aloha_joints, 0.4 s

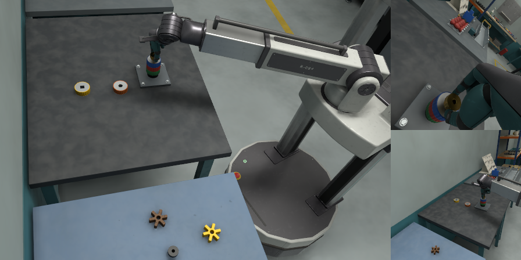R joints 36 94 173 -34 -82 73, 562 -491 111, 2 1 -100, -30 -96 -1, 10, tips 13 23 122, 16 65 123, 7 32 71, -8 28 65, -16 31 56. Torso joints 615. Base. Camera 1112 387 1015, -43 -44 -78, -83 54 15
[0.625, 1.643, 0.173, -0.601, -1.429, 1.273, 0.11, 0.013, 0.023, 0.122, 0.016, 0.065, 0.123, 0.007, 0.032, 0.071, -0.008, 0.028, 0.065, -0.016, 0.031, 0.056, 0.615, 0.000, 0.000, 0.000]

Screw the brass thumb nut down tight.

[0.612, 1.642, 0.187, -0.631, -1.515, 1.374, 0.13, 0.013, 0.022, 0.122, 0.015, 0.068, 0.123, 0.007, 0.032, 0.072, -0.008, 0.028, 0.066, -0.016, 0.031, 0.057, 0.615, 0.000, 0.000, 0.000]
